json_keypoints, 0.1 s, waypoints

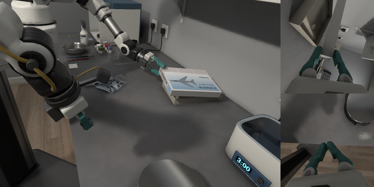R 440 -79 925, 18 32 -93, 87 -50 0, 0. L 485 421 868, 94 -18 -30, 29 -8 95, 27. Camera 660 -346 1215, -28 80 -53, 93 37 7
{"right": {"points": [418.0, -118.1, 1036.0, 431.5, -74.4, 924.6, 448.9, -84.4, 924.6]}, "left": {"points": [372.3, 443.3, 903.5, 491.6, 419.5, 890.2, 477.9, 423.4, 845.0]}}

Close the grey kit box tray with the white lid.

{"right": {"points": [417.0, -119.4, 1034.9, 430.8, -74.8, 923.9, 448.2, -84.8, 923.9]}, "left": {"points": [389.0, 466.4, 906.6, 503.9, 445.5, 877.3, 497.9, 448.6, 858.5]}}
